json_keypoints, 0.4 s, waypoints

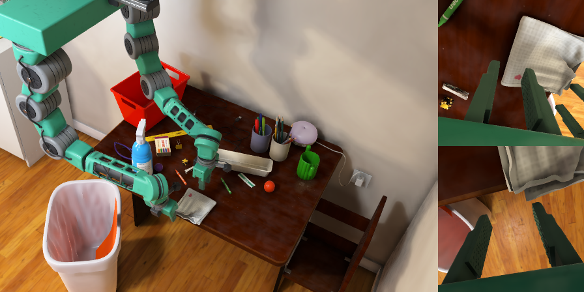R 367 -143 752, 0 29 -96, 100 1 0, 55. L 439 7 820, 0 0 -100, 1 -100 0, 30. Base. Camera 963 -1022 2184, -30 64 -70, 87 49 7
{"right": {"points": [367.3, -177.6, 866.9, 329.6, -143.3, 752.0, 404.4, -142.7, 752.0]}, "left": {"points": [438.8, 7.1, 940.2, 438.9, -17.6, 820.1, 438.4, 32.4, 820.2]}, "base": [0.0, 0.0, 0.000]}

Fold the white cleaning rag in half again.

{"right": {"points": [361.0, -162.7, 874.1, 323.4, -128.3, 759.2, 398.2, -127.6, 759.2]}, "base": [-0.1, -0.1, 0.000]}
